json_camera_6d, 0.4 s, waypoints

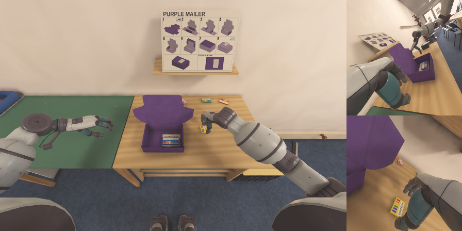R 224 70 832, 0 65 76, -8 -76 65, 82, tips 21 7 153, 30 109 154, 6 109 154. L -376 89 664, 34 46 82, -82 58 1, 35, tips 22 -30 153, 30 -86 154, 6 -86 154. Base. Head 0 50. Camera 1542, 0 -64 -77
{"right": {"position": [0.224, 0.070, 0.832], "rotation": [-0.997, 0.062, -0.054, -0.082, -0.757, 0.648], "gripper": 0.082, "thumb": [0.021, 0.007, 0.153], "index": [0.030, 0.109, 0.154], "middle": [0.006, 0.109, 0.154]}, "left": {"position": [-0.376, 0.089, 0.664], "rotation": [0.471, 0.674, -0.569, -0.816, 0.578, 0.010], "gripper": 0.035, "thumb": [0.022, -0.030, 0.153], "index": [0.030, -0.086, 0.154], "middle": [0.006, -0.086, 0.154]}, "base": [0.000, 0.000, 0.000], "head": [-0.001, 0.874]}

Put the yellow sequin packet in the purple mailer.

{"right": {"position": [0.219, 0.095, 0.866], "rotation": [-0.997, 0.062, -0.054, -0.082, -0.765, 0.639], "gripper": 0.082, "thumb": [0.021, 0.006, 0.153], "index": [0.030, 0.109, 0.154], "middle": [0.006, 0.109, 0.154]}, "left": {"position": [-0.376, 0.089, 0.664], "rotation": [0.471, 0.675, -0.568, -0.816, 0.578, 0.011], "gripper": 0.035, "thumb": [0.022, -0.030, 0.153], "index": [0.030, -0.086, 0.154], "middle": [0.006, -0.086, 0.154]}, "base": [0.000, 0.000, 0.000], "head": [-0.001, 0.874]}
